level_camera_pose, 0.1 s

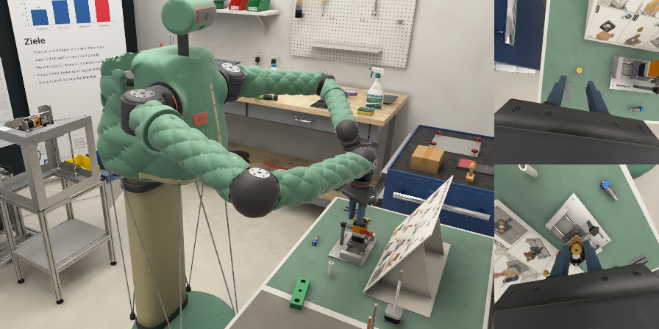R 372 767 1275, 0 100 0, -50 0 86, 27. L 452 749 1508, 35 91 -24, -57 0 -82, 39. Base. Camera 900, 0 41 91, 100 -1 0
R593692569500600500450500586027 L613687627535591476443500418039 B500500500

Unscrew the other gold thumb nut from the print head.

R593692569500600500485500599027
